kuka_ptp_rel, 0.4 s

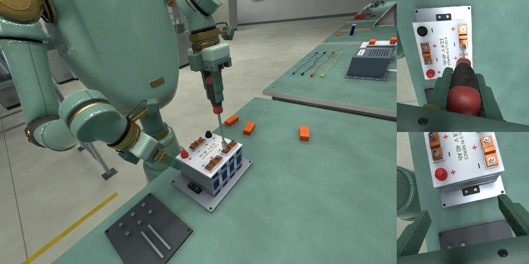R joints 5 19 -8 113 96 -127 -19, 346 -170 200, 1 50 -86, 100 -1 0, 94. L joints 107 6 -121 99 -102 70 -37, 398 -1 312, 8 0 -100, 96 -28 8, 29. Torso joints 525. Base. Camera 680 -335 504, -61 55 -57, 73 66 -15

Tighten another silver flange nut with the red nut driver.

L: PTP_REL {A1 -2.38, A2 1.20, A3 2.58, A4 -0.64, A5 -3.32, A6 3.40, A7 44.33}
L: GRIP(19.9)
